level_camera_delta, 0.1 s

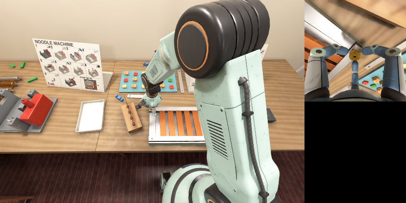R -1 649 368, 0 100 0, -18 0 98, 37, tips 0 -27 133, 23 13 133, -23 13 132. Base. Head 0 57. Camera 696, 0 84 54, 100 0 0

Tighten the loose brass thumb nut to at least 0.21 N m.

R500500500500446500499t500500500i500500500m500500500 B500500500
